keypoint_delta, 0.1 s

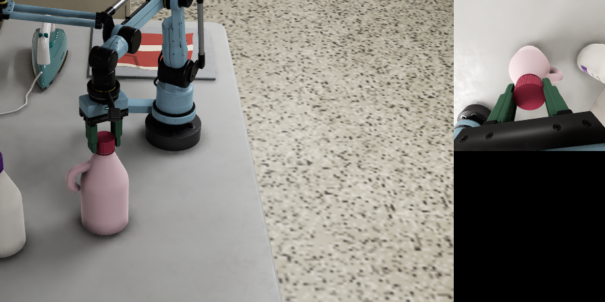R -189 1007 1377, 0 100 0, -85 0 -53, 46. Camera 1984, 5 59 81, 100 -9 0

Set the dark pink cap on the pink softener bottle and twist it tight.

R500500500492500495508500505
